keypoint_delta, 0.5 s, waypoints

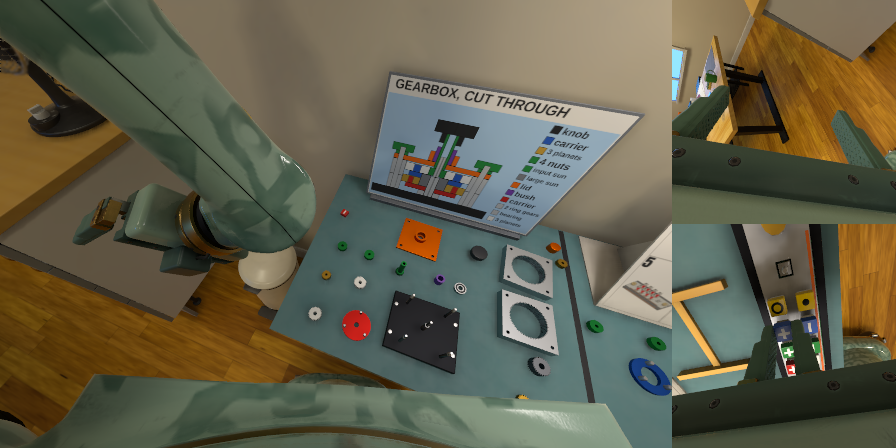R 738 483 -149, 0 100 2, -36 2 -93, 17. L -232 265 145, -85 53 7, 53 83 18, 110. Base. Camera 1312, 0 83 56, 100 0 0

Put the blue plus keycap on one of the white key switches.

R495509503494500484507500517 L500500500 B500500500
